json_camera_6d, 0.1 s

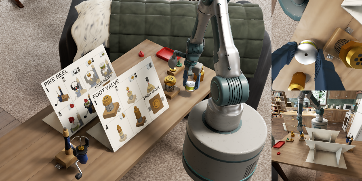R 273 -38 2096, -8 74 67, -90 -34 26, 50. Base. Camera 1410, 3 -75 -66
{"arm": {"position": [0.273, -0.038, 2.096], "rotation": [-0.421, 0.586, -0.692, -0.904, -0.338, 0.263], "gripper": 0.050}, "base": [0.000, 0.000, 0.000]}

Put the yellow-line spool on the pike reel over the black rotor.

{"arm": {"position": [0.251, -0.066, 2.043], "rotation": [-0.420, 0.584, -0.694, -0.904, -0.336, 0.264], "gripper": 0.040}, "base": [0.000, 0.000, 0.000]}
